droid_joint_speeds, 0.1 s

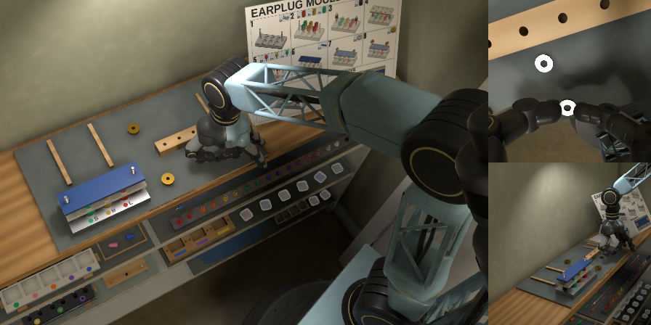R joints -12 8 -14 121 3 52 123, 556 -4 39, 0 0 -100, -59 -80 0, 12, tips 0 -21 158, 30 111 169, 0 14 160, -30 101 174. Torso joints 260. Camera 187 508 1108, 25 -44 -86, -74 -66 12

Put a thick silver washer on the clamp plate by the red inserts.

[-0.02, -0.01, 0.01, -0.07, -0.01, 0.08, 0.04, 1.00, 0.000, 0.000, 0.000, 0.000, 0.000, 0.000, 0.000, 0.000, 0.000, 0.000, 0.000, 0.000, 0.001]
